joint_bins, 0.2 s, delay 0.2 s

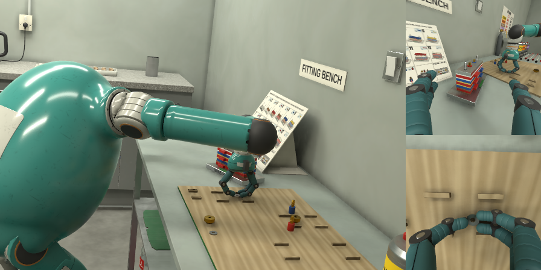R joints 76 86 -53 115 86 -83 79, 460 -320 15, 0 0 -100, 86 -51 0, 13, tips 0 -17 130, 12 13 130, -12 12 130. L joints 92 59 -77 80 9 39 157, 621 19 129, 18 -98 -9, -98 -18 0, 126, tips 0 75 145, 12 -74 147, -12 -74 147. Torso joints 366. Base. Camera -782 -1230 583, 73 64 -24, 67 -73 11

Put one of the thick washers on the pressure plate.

129 129 129 128 130 127 128 19 128 128 128 128 128 128 128 128 128 128 128 128 128 128 128 128 255 128 128 128 128 128 128 128 128 128 128 128 128 128
